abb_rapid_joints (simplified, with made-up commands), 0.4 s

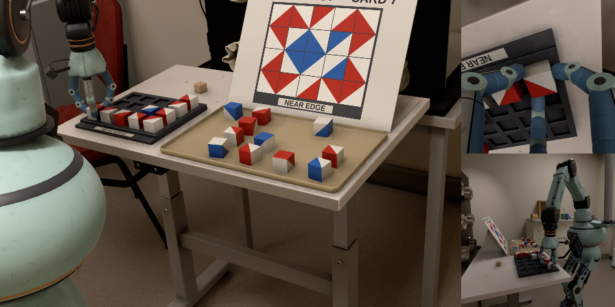R joints -34 52 92 -7 31 -2, 421 306 761, -2 0 -100, 75 66 -1, 36, tips 0 -26 147, 23 13 147, -22 13 147. Torso joints 281. Base. Camera -538 -780 1312, 72 52 -45, 55 -83 -9
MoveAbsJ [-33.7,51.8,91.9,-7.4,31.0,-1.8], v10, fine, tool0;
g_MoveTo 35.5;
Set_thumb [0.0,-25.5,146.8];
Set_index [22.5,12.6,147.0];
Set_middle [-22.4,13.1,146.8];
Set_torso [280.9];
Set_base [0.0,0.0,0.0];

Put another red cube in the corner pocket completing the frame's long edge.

MoveAbsJ [-33.7,51.8,91.9,-7.3,31.0,-1.8], v10, fine, tool0;
g_MoveTo 44.9;
Set_thumb [0.0,-29.5,146.8];
Set_index [26.6,14.6,147.0];
Set_middle [-26.4,15.1,146.8];
Set_base [-0.2,0.1,0.0];
